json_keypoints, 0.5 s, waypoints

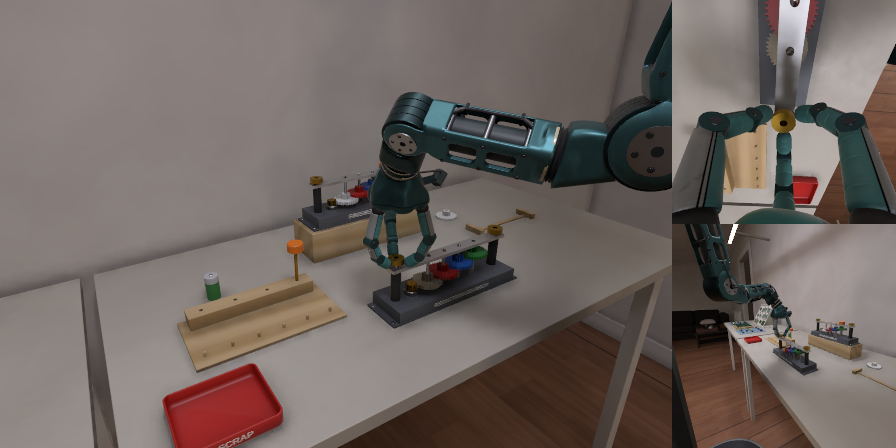R 395 177 910, 0 1 -100, -93 37 1, 29, tips 0 -23 152, 20 11 151, -19 11 151. Base. Camera -151 546 1257, 83 -39 -40, -44 -90 -3
{"arm": {"points": [395.7, 176.3, 1029.7, 418.0, 168.1, 909.6, 372.6, 185.9, 909.8], "thumb": [0.0, -23.3, 151.5], "index": [19.6, 11.3, 151.1], "middle": [-19.1, 11.0, 151.0]}, "base": [0.0, 0.0, 0.000]}

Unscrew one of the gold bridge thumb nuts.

{"arm": {"points": [396.5, 177.6, 1029.5, 404.4, 151.6, 909.5, 388.1, 203.7, 909.6], "thumb": [0.0, -25.2, 152.9], "index": [22.2, 12.7, 152.5], "middle": [-21.5, 12.3, 152.3]}}
